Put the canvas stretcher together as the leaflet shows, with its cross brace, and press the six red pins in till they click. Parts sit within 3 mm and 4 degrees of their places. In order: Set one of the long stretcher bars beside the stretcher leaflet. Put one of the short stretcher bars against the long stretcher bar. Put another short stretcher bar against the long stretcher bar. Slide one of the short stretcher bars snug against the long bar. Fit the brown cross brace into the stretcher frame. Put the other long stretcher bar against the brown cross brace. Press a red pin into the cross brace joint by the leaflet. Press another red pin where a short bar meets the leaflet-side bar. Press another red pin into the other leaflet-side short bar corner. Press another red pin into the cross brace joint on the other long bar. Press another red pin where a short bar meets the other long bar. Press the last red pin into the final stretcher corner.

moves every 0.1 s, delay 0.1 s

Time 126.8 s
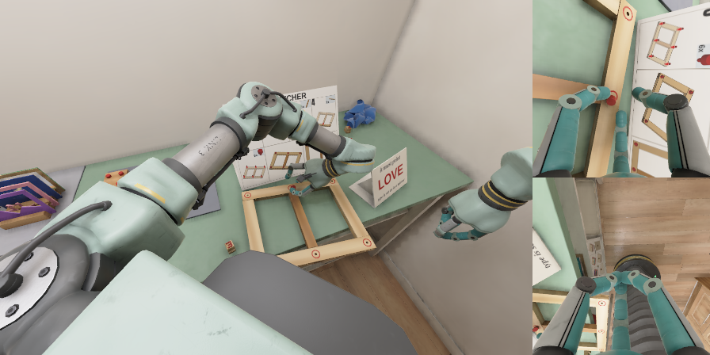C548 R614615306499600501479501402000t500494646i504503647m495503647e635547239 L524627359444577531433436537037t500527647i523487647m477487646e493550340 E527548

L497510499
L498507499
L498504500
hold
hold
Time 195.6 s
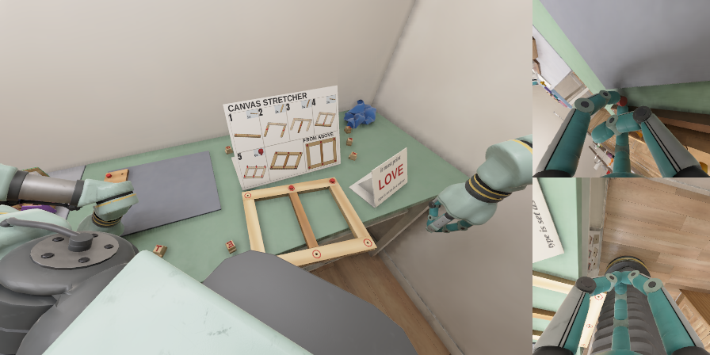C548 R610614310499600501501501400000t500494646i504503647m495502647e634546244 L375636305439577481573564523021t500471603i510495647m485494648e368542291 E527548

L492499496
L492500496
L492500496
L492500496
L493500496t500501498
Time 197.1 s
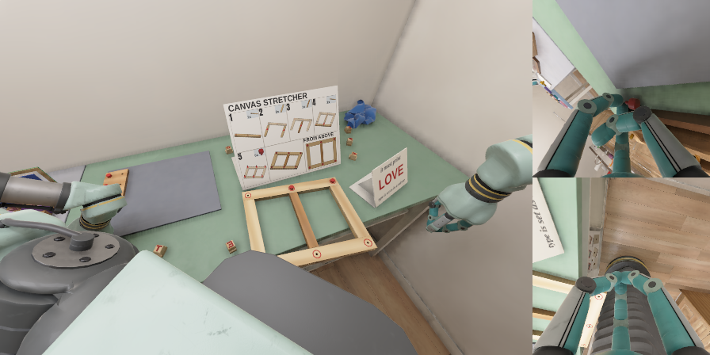C548 R610614310499600501501501400000t500494646i504503647m495502647e634546244 L369637303439577481573564523013t500473599i505497645m490496648e367539287 E527548

L500497499t500500501
L500491498t500499502
L502485498500501500500
L508485499500504500500t500500498
L516489501500507500500t500501499
L524493502500511500500t500501499
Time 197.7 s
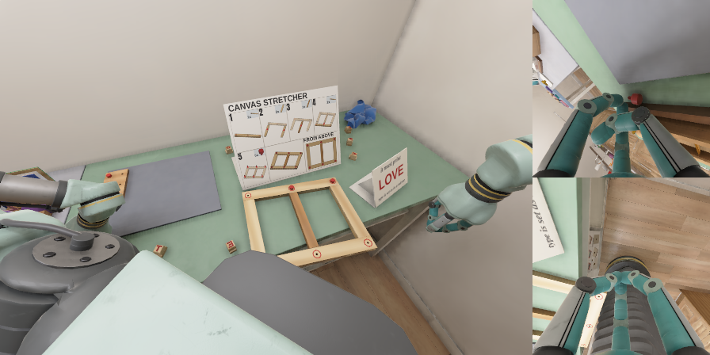C548 R610614310499600501502501400000t500494646i504503647m495502647e634546244 L370634303439577481573564522014t500472600i505497645m490496648e367537286 E527548

L528496503500513501500t500501499
L524501502500511501500e508506525
L518505500500508501500e509503527
L509506498500504500500t500500501e509499522
L505504498t500499502
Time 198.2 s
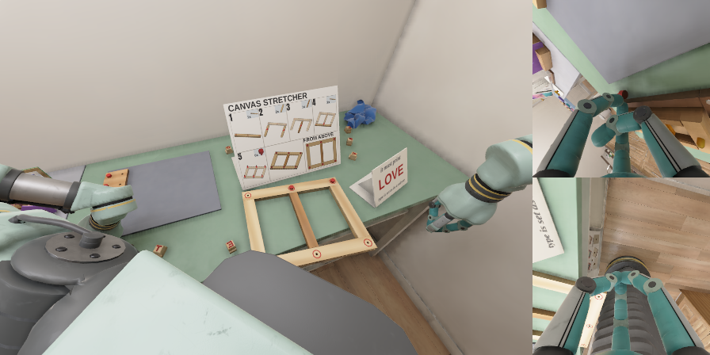C548 R610614310499600501501501400000t500494646i504503647m495502647e634546244 L378633305436576490575565512013t500473598i505497645m490496648e369539292 E527548

hold
hold
Lt500500498
Li502499502m499497499
Lm504500498
Lt500501499
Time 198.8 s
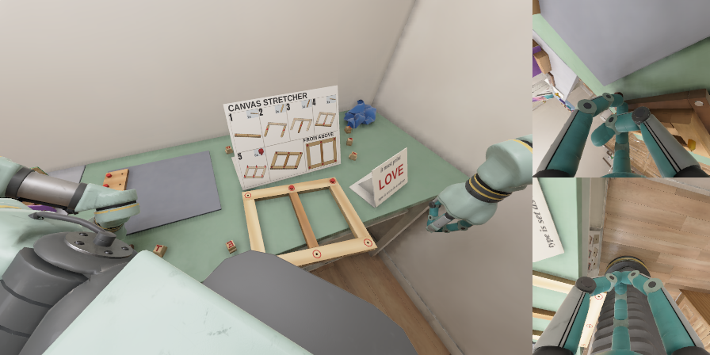C548 R610614310499600501501501400000t500494646i504503647m495502647e634546244 L380634305436576491576565510014t500472598i505497645m490495648e371538295 E527548

Lt500501500m503501499
Lt500500501
hold
Lt500499502
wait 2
Lt500501498
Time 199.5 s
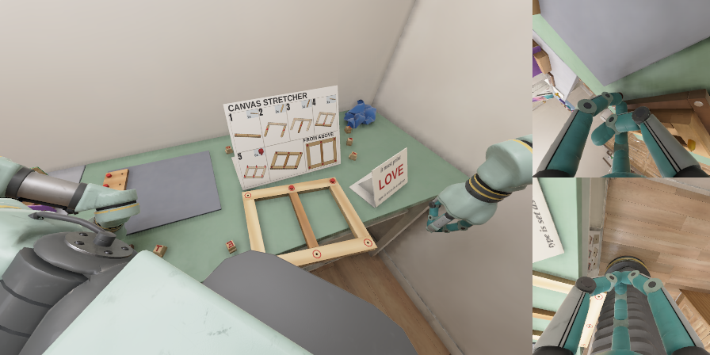C548 R610614310499600501501501400000t500494646i504503647m495502647e634546244 L380634305436576491576565510013t500473598i507496647m492496647e371538295 E527548

Lt500501499
Lt500501499
Lt500500499
hold
Lt500499500
Lt500500501
L499500499t500500502
L499502500t500500502
L498505500
L499506500t500500499
L498506499e502503506
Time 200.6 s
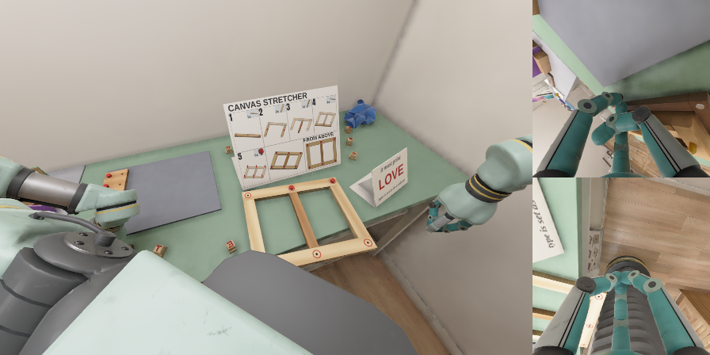C548 R610614310499600501501501400000t500494646i504503647m495502647e634546244 L379635305436576491576565510013t500473600i507496647m492496647e371539296 E527548

L498504499e502502505
L497502498t500501499e501499503
L496500498e501499501
L495499497t500500501
L493499497
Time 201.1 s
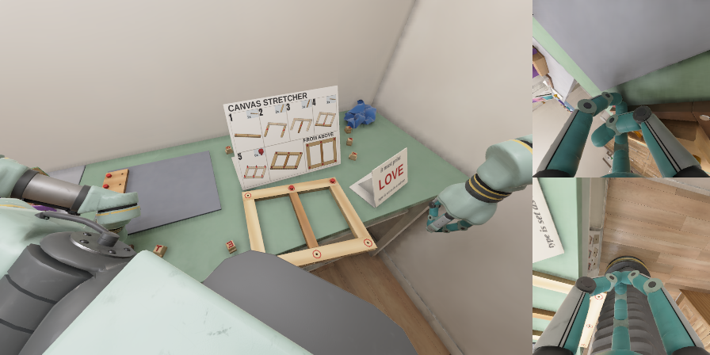C548 R610614310499600501501501400000t500494646i504503647m495502647e634546244 L378637305436576491576565510013t500473598i507496647m492496647e371539297 E527548

L493499498
L493499498t500499502
L493498498t500499501
L493498497t500500498
L493498497t500501499
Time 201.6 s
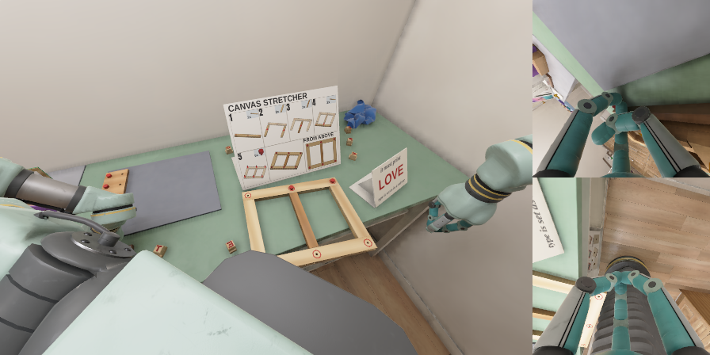C548 R610614310499600501501501400000t500494646i504503647m495502647e634546244 L376637304436576491576565510013t500472601i507496647m492496647e371538296 E527548

L493498497t500501499
L492498497t500501499
L492498497t500500499
L492498497
L493499498t500499501
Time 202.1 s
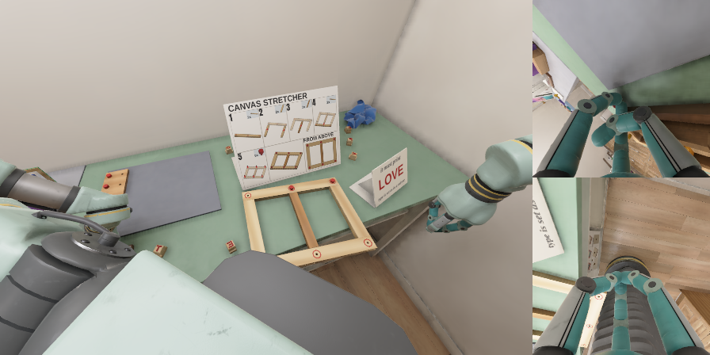C548 R610614310499600501501501400000t500494646i504503647m495502647e634546244 L372637304436576491576565510013t500473598i507496647m492496647e371535295 E527548

L492499499
L493499499t500499502
L493498498
L495498498t500501499
L496498498t500501499
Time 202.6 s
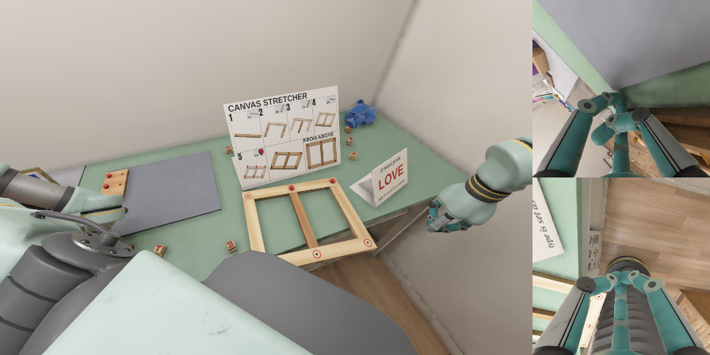C548 R610614310499600501501501400000t500494646i504503647m495502647e634546244 L370637304436576491576565510014t500472600i507496647m492496647e371534294 E527548

Lt500501499
Lt500500499
hold
Lt500499500
Lt500500501
Lt500500502
Lt500500502
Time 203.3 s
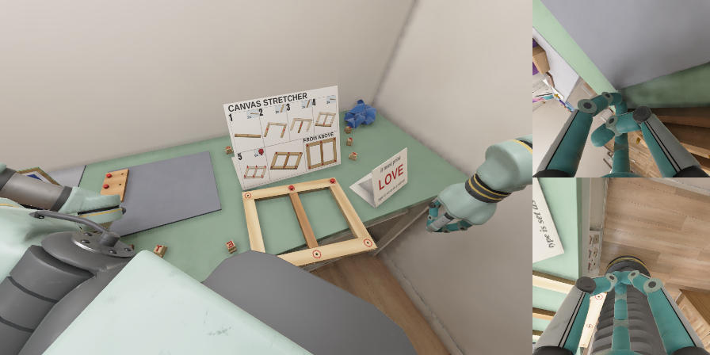C548 R610614310499600501501501400000t500494646i504503647m495502647e634546244 L368637303436576491576565510013t500472599i507496647m492496647e371533294 E527548

L498499498
L496499497t500500498
L494499496t500501499
L494499495t500501499
L493499495t500501499
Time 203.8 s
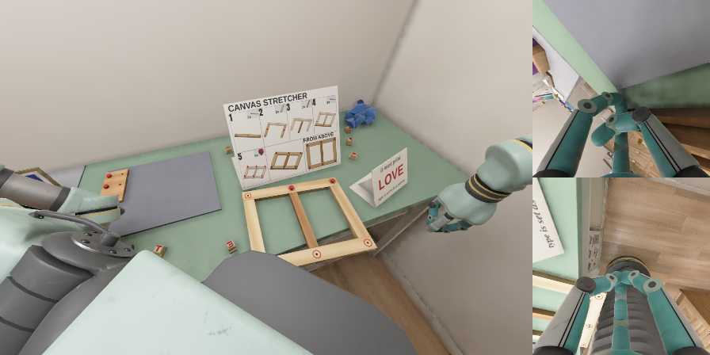C548 R610614310499600501501501400000t500494646i504503647m495502647e634546244 L367637303436576491576565510013t500473599i507496647m492496647e371533293 E527548

L493499495t500500499
L493499496
L493499496t500499501
L494499497
L495498497t500499502
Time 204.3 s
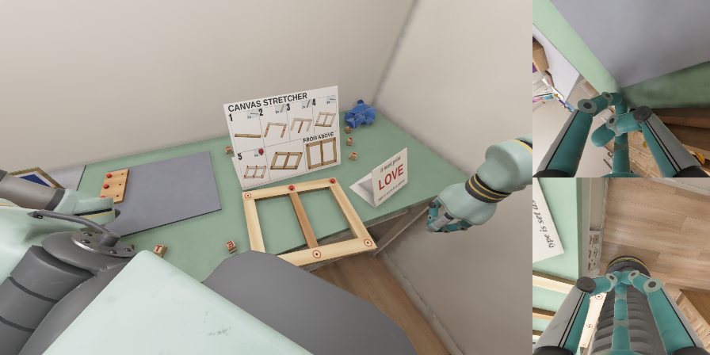C548 R610614310499600501501501400000t500494646i504503647m495502647e634546244 L365637302436576491576565510013t500473598i507496647m492496647e371531293 E527548

L496499497
Lt500501499
L500499499t500501499
Lt500501499
L504498501t500500499
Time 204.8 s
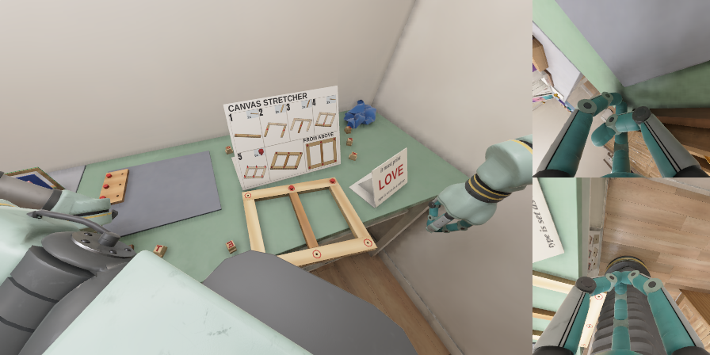C548 R610614310499600501501501400000t500494646i504503647m495502647e634546244 L363637301436576491576565510013t500473599i507496647m492496647e371530292 E527548

L506498501
L507496501t500499500
L506494501t500500501
L505489500t500500502
L503486499t500500502
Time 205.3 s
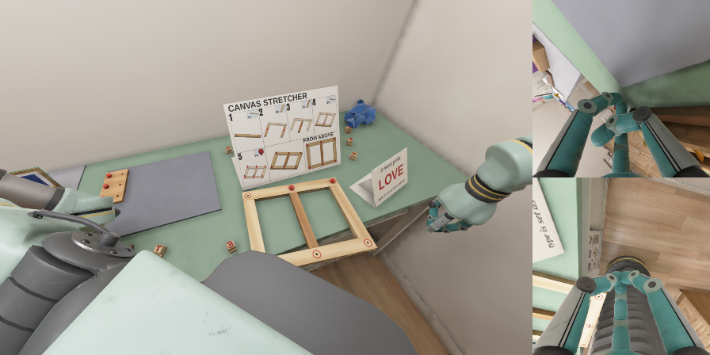C548 R610614310499600501501501400000t500494646i504503647m495502647e634546244 L365636302436576491576565510013t500472599i507496647m492496647e371531293 E527548

L502483497
L499482495t500500498
L495484493t500501498
L492487492
L491491492
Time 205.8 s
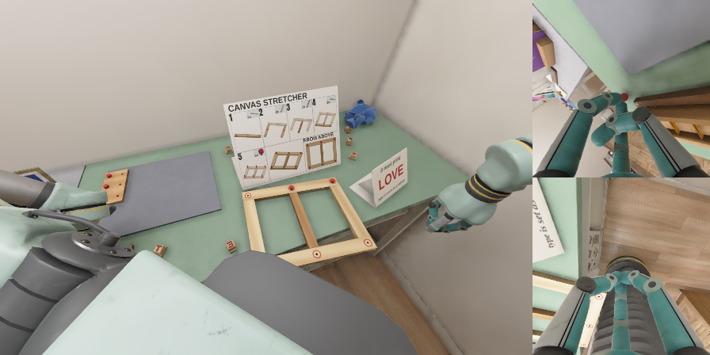C548 R610614310499600501501501400000t500494646i504503647m495502647e634546244 L365631301436576491576565510013t500473598i507496647m492496647e371526290 E527548

L492494493
hold
L498498497t500499501
hold
Lt500499502
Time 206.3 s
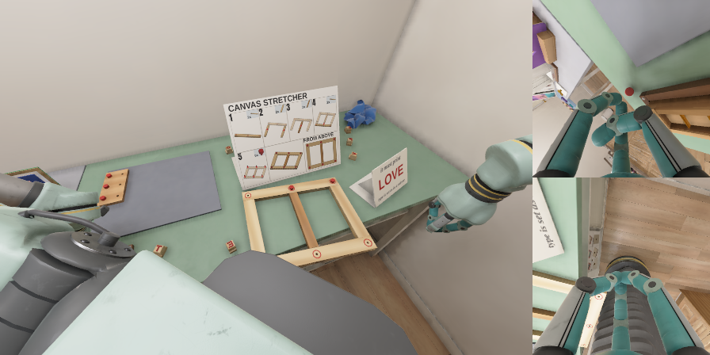C548 R610614310499600501501501400000t500494646i504503647m495502647e634546244 L363629299436576491576565510013t500473599i507496647m492496647e372522288 E527548

hold
Lt500501498i504497500m496498500
Lt500501498m496497500
hold
Lt500500499i504498500m496497500
Li504498500m496498500
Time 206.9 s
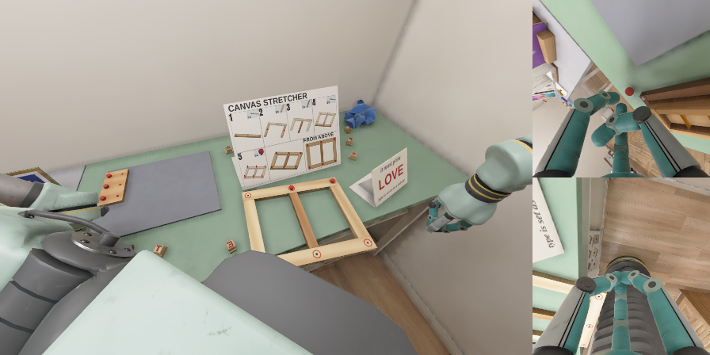C548 R610614310499600501501501400000t500494646i504503647m495502647e634546244 L363629299436576491576565510018t500473598i510494647m489494647e372522288 E527548

Lt500500501i504498500m496498500
Lt500500501i504497500m495498500
Lt500499502i505497500m496498500
Lt500499502
Lt500499502
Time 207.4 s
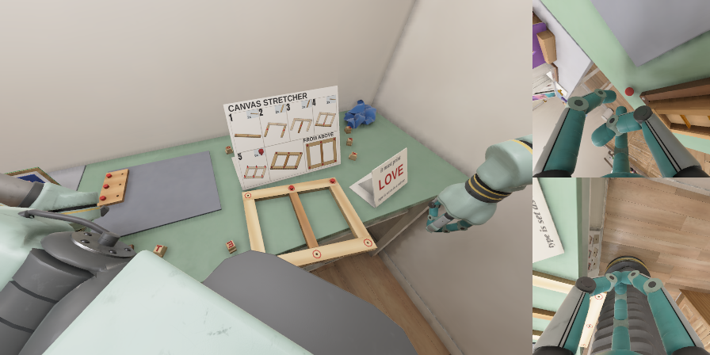C548 R610614310499600501501501400000t500494646i504503647m495502647e634546244 L363629299436576491576565510026t500473599i515491646m483491647e372522288 E527548

Lt500499502
Lt500500502
hold
Lt500500501
hold
L500499499501499499500
L499499498503494497500
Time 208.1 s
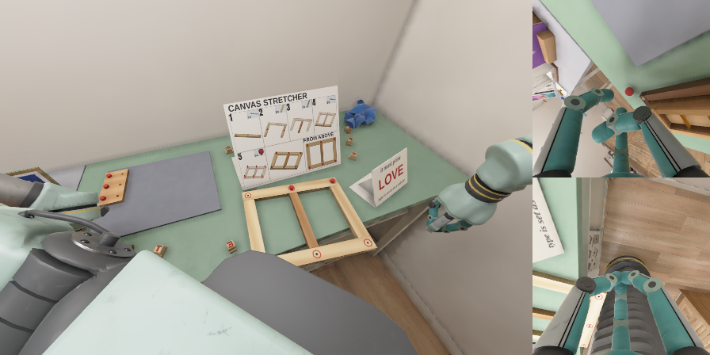C548 R610614310499600501501501400000t500494646i504503647m495502647e634546244 L363629299436576491576565510030t500472603i518489646m482490647e372522288 E527548

L498500498505488493500
L496501498506479488500
L496502498507473485500
L496503498507470484500e495495475
L496503499506471486500e495500479
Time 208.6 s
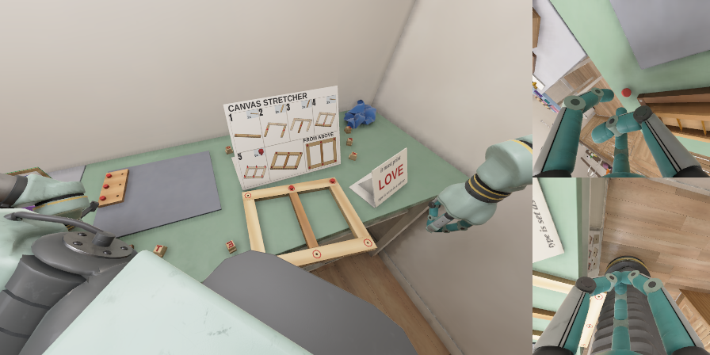C548 R610614310499600501501501400000t500494646i504503647m495502647e634546244 L362630299449584483578554531030t500472603i518489646m482490647e371520283 E527548

L497507499504477489500
L498510499502484493500
L500513499
L501514499
L501512499
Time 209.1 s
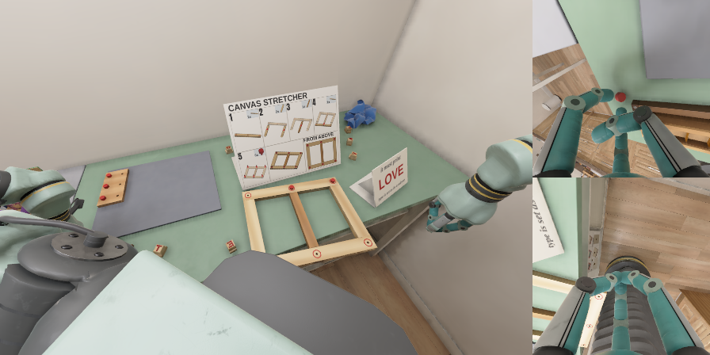C548 R610614310499600501501501400000t500494646i504503647m495502647e634546244 L361634299465590476573543553031t500471602i518489646m482490647e369521278 E527548

L500509499
hold
hold
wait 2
Li496502501m504502501
hold
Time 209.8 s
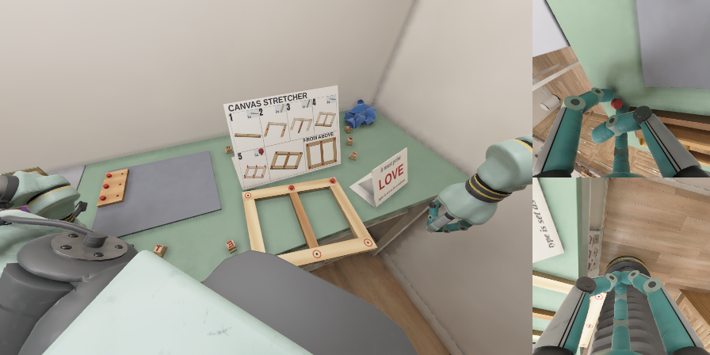C548 R610614310499600501501501400000t500494646i504503647m495502647e634546244 L361637299465590476573543553031t500471602i518489646m482490647e369524280 E527548

hold
Li496503500m505503500
Li495503499m505503499
Li495503499
Li494503498m505503498
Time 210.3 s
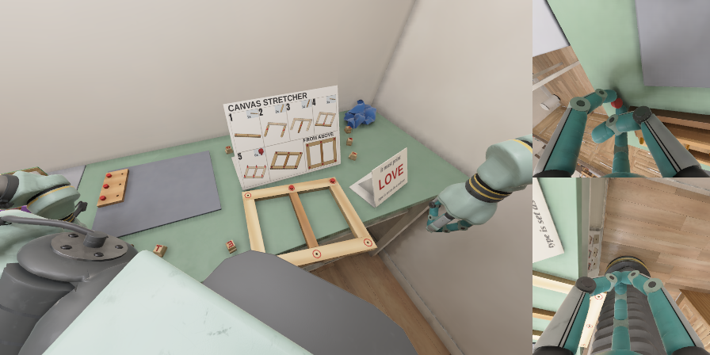C548 R610614310499600501501501400000t500494646i504503647m495502647e634546244 L361637299465590475573543553025t500472602i514492648m485491649e369523280 E527548

hold
hold
Li495501498
hold
Lm505503498
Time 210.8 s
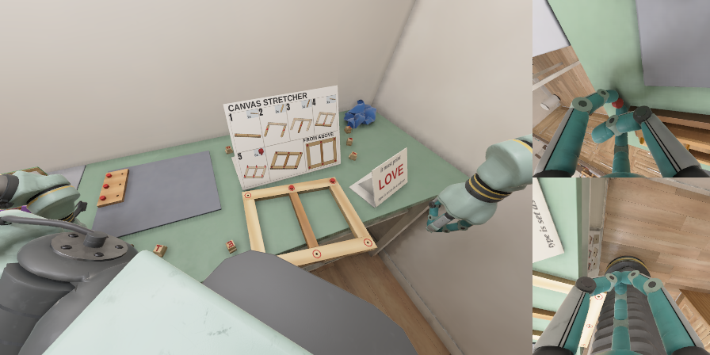C548 R610614310499600501501501400000t500494646i504503647m495502647e634546244 L361637299465590475573543553024t500472603i513494648m485492649e369523280 E527548

hold
Li496500499
L500499499
L500498499
L500495499m505504498
L500492498m505503498
L500489498i495500498
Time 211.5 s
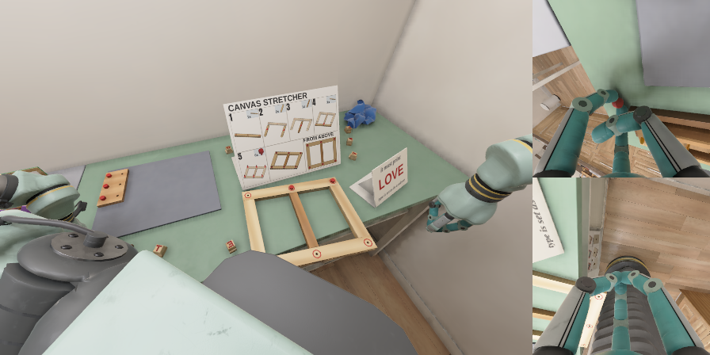C548 R610614310499600501501501400000t500494646i504503647m495502647e634546244 L361637299465590476573543553024t500472603i513494648m485493648e369523280 E527548

L500488497m504500498
L500490498m504500499
L500493498
hold
hold
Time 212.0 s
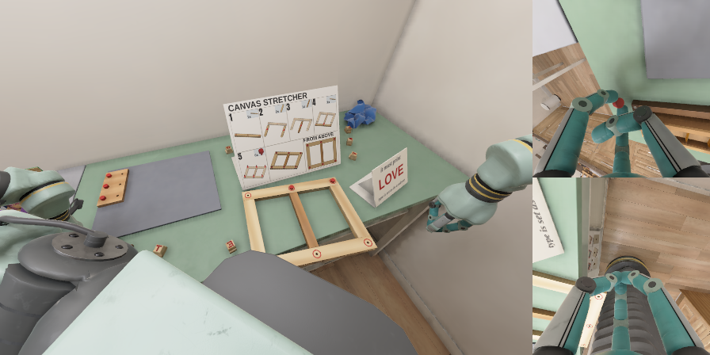C548 R610614310499600501501501400000t500494646i504503647m495502647e634546244 L361633298465590476573543553024t500471602i513493648m484493649e369520278 E527548

hold
hold
L501487499
L502476500501499500500
L503467506505496500500
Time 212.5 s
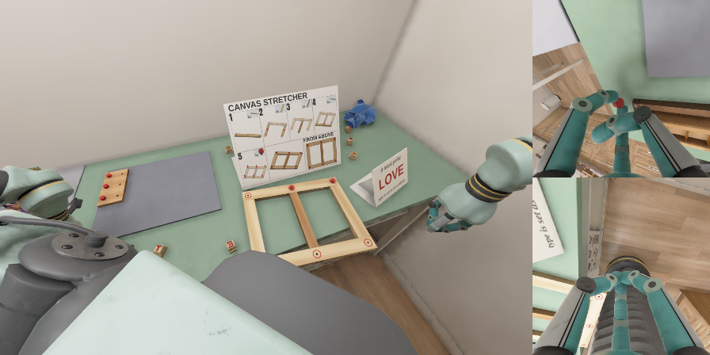C548 R610614310499600501501501400000t500494646i504503647m495502647e634546244 L361632298465590476573543553024t500471602i512493648m484493649e370520278 E527548

L504466513511492500500e503482475
L504474521518487500500e499491472
L504483528523484500500e495501471
L505490534528480499500
L505493540532476497500
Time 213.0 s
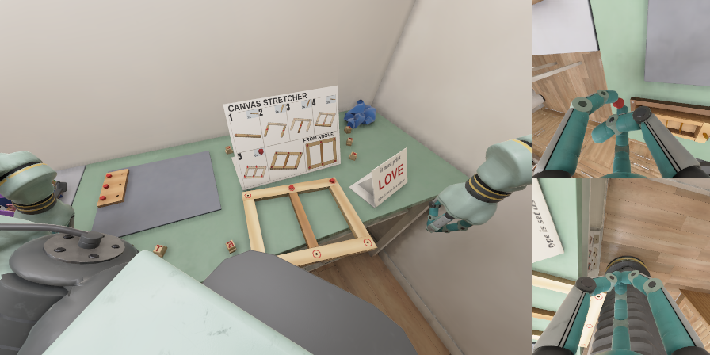C548 R610614310499600501501501400000t500494646i504503647m495502647e634546244 L363622306467594488564531570024t500472603i512493648m484493649e370514269 E527548

L506494544535474495500
L507495546536473493500
L508495547535473491500
L508495547535473488500
L508495546535474486500
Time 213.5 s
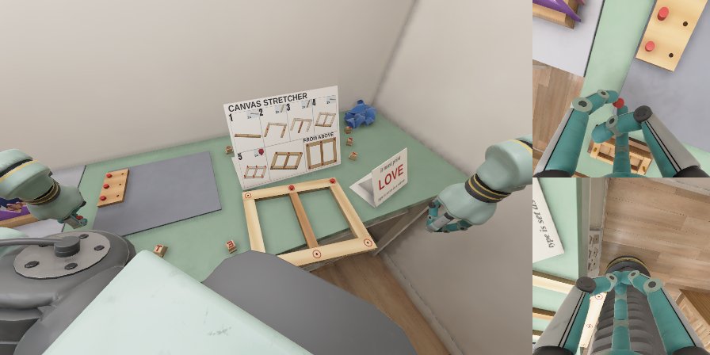C548 R610615310499600501501501400000t500494646i504503647m495502647e634546244 L366621324473594521536489593024t500472603i512493648m484493649e366523258 E527548

L508497545534475484500e491553480
L508497541532477484500
L508498538529479484500
L507500533525483484500
L506504528522486485500
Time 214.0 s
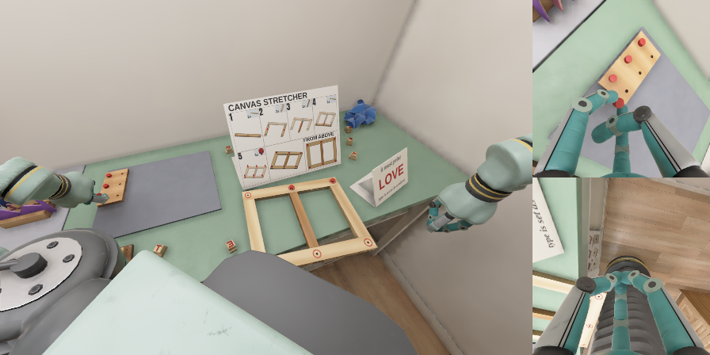C548 R610614310499600501502501400000t500494646i504503647m495502647e634546244 L369620343479583553499446584024t500471602i512493648m484493649e363541250 E527548

L504511520516490489500
L503517512511493493500
L502515505
L501509502
hold
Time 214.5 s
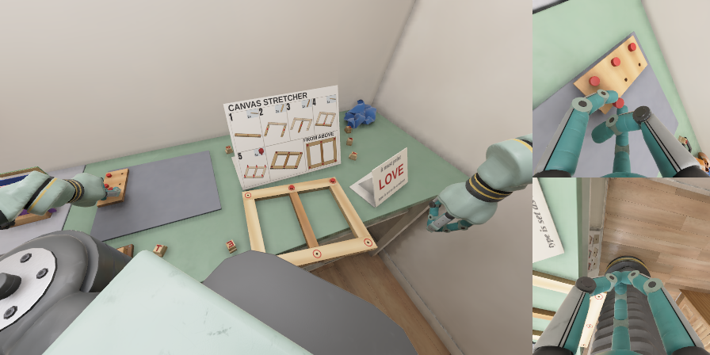C548 R610614310499600501501501400000t500494646i504503647m495502647e634546244 L370624350482574565482433572024t500471602i512493647m484493649e363557248 E527548

L500500499
hold
hold
L500501499
L499504500499501500500
L500506500
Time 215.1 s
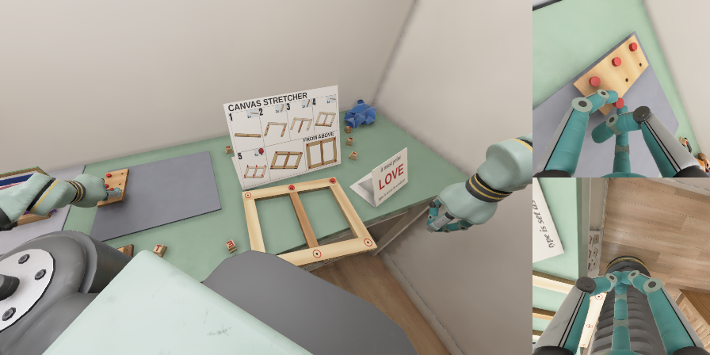C548 R610614310499600501501501400000t500494646i504503647m495502647e634546244 L370625350482574565482433572024t500472603i512493647m484493649e363558248 E527548

L500507500
L501506499
L500505499
L500504499
L500504499
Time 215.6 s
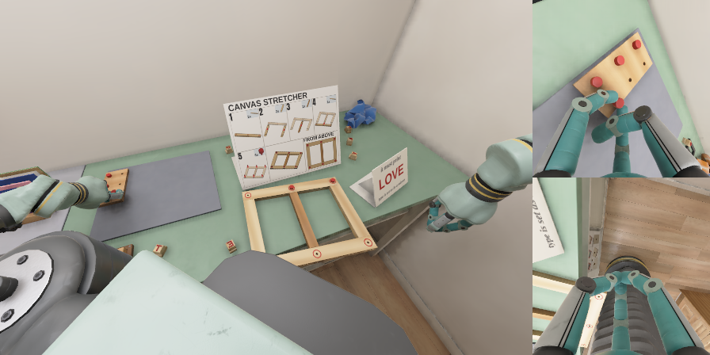C548 R610614310499600501501501400000t500494646i504503647m495502647e634546244 L370628350483575564482434573024t500471602i512493647m484493649e363559249 E527548

L500503499
L500503499
L500502499
L501502499
hold
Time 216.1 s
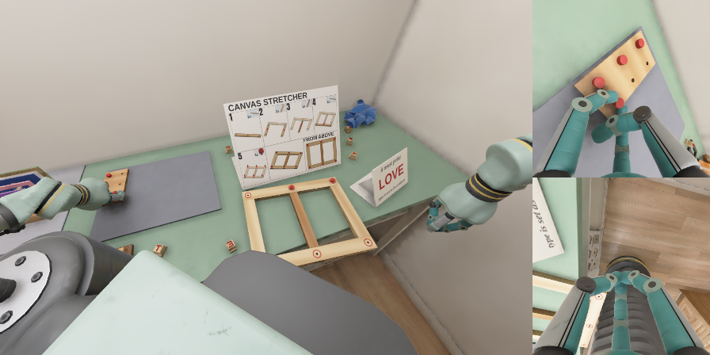C548 R610614310499600501501501400000t500494646i504503647m495502647e634546244 L370630351483575564482434573024t500471602i512493647m484493649e363560249 E527548

hold
hold
hold
Li504498499m496497500
Li504498500m496498500
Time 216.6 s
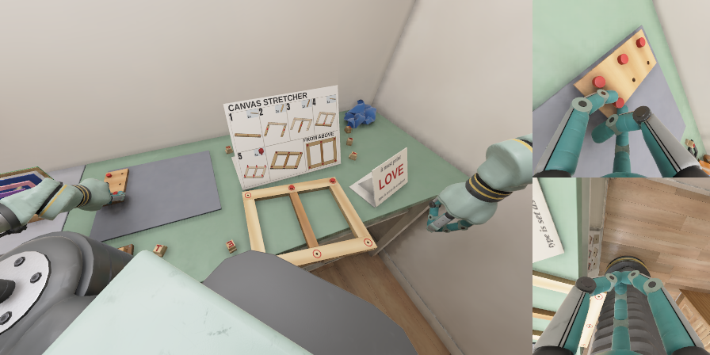C548 R610614310499600501501501400000t500494646i504503647m495502647e634546244 L370631351483575564482434573023t500472602i513493648m484494649e363561249 E527548

hold
Li504497500m496497500
Li504497501m495496501
Li505497501m495495502
Li506496502
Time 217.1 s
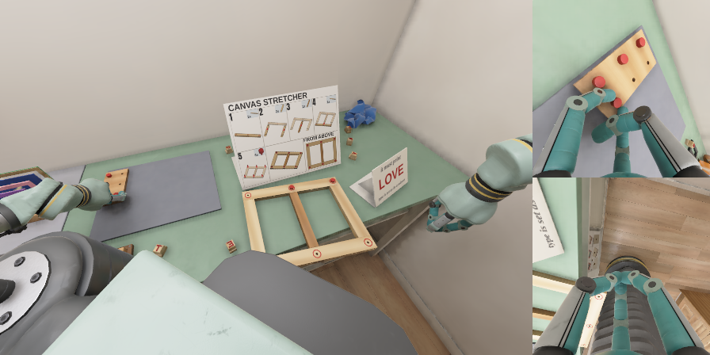C548 R610614310499600501501501400000t500494646i504503647m495502647e634546244 L370631351483575564482434573029t500472603i517491647m481492648e363561249 E527548

Li507495502m499497502
Lm502498501
Li505495502m504499501
Li503495502
Li500496502
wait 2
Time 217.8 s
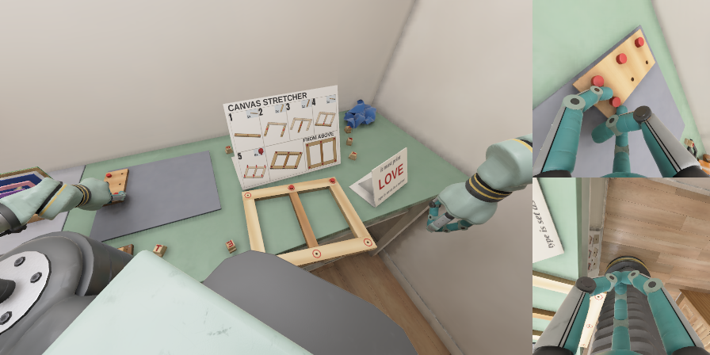C548 R610614310499600501501501400000t500494646i504503647m495502647e634546244 L370630351483575564482433572031t500472603i521490648m483492649e363561250 E527548

L500491499i498500499m496500499
L500482499499499499500i497499499m494500499
L500476499496499498500i497499498
L500477499491499497500i500500499m498499499
L501503499501500500500i502500499m501498499e500504500
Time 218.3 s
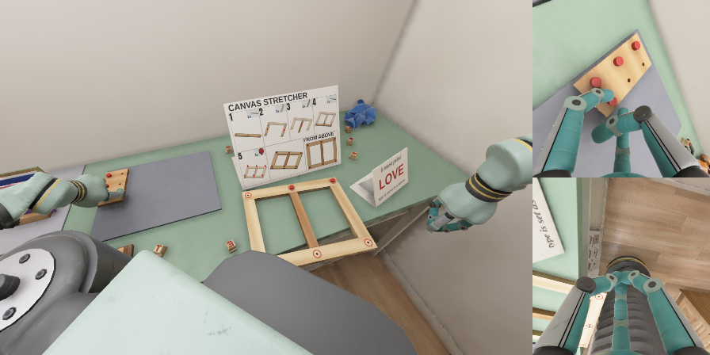C548 R610614310499600501501501400000t500494646i504503647m495502647e634546244 L370626350483576562481435574032t500471602i517489647m479492648e363558249 E527548

Lm502497499
hold
hold
hold
L501488499t500519527i499501500m501501499
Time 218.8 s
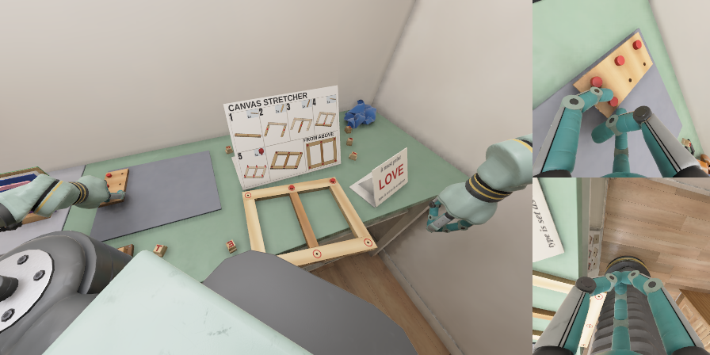C548 R610614310499600501501501400000t500494646i504503647m495502647e634546244 L370628351483575564481434573033t500471602i519489646m481489647e363559249 E527548

L500479499498500500500t500549543i501499500m499499499
L499478500492500498500t500542536
L499484500485499496500t500533519i502499500
L499492501476497493500t500516506
L501496503469496490500
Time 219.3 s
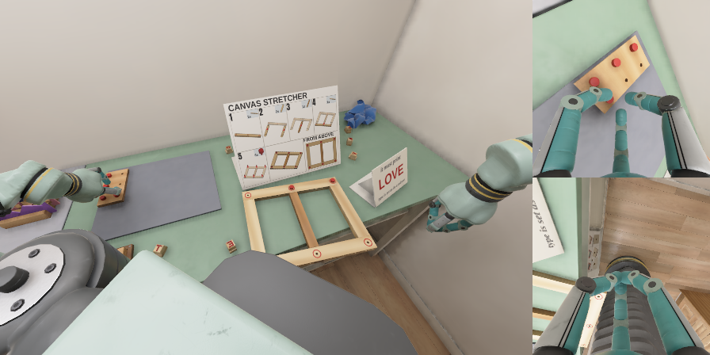C548 R610614310499600501501501400000t500494646i504503647m495502647e634546244 L369623351484581557479441578026t500517644i520488646m480488646e362552252 E527548

L501499504464496489500e504477563
L503500504463496488500
L503501503466496489500
L503502501472496491500
L503508500481498494500
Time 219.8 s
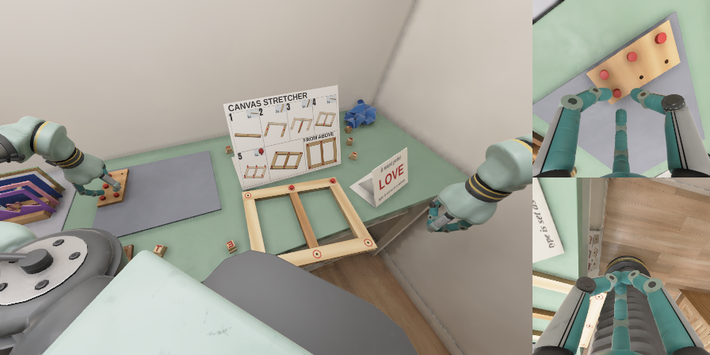C548 R610614310499600501502501400000t500494646i504503647m495502647e634546244 L370623351495599514469486594031t500524646i521488646m480488646e364543274 E527548

L502514499489499496500
L501513498
L500508498498499500500
hold
hold
